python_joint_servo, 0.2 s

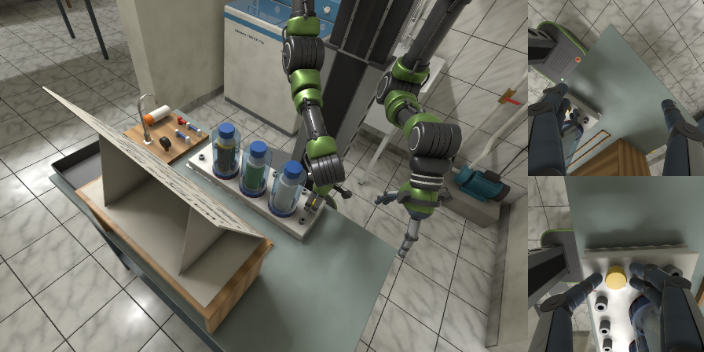R joints -49 29 44 27 -103 43, 362 178 60, 0 0 -100, 100 8 0, 37, tips 0 -28 146, 12 27 147, -12 26 146. L joints 24 -13 123 -10 -71 -164, 400 383 207, 0 0 -100, 77 64 0, 126, tips 0 75 145, 12 -73 147, -12 -73 147. Torso joints 783. Base. Camera 907 275 750, -57 -32 -76, -60 79 12
right.servo_j([-0.855, 0.513, 0.772, 0.476, -1.795, 0.758])
right.gripper.move(0.037)
right.move_thumb(0.000, -0.028, 0.146)
right.move_index(0.012, 0.027, 0.147)
right.move_middle(-0.012, 0.026, 0.146)
left.servo_j([0.417, -0.224, 2.140, -0.182, -1.242, -2.870])
left.gripper.move(0.126)
left.move_thumb(0.000, 0.075, 0.145)
left.move_index(0.012, -0.073, 0.147)
left.move_middle(-0.012, -0.073, 0.147)
torso.move(0.783)
base.move(0.000, 0.000, 0.000)

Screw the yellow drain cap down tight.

right.servo_j([-0.871, 0.547, 0.715, 0.406, -1.830, 0.630])
right.move_middle(-0.012, 0.027, 0.146)
left.move_thumb(0.000, 0.074, 0.145)
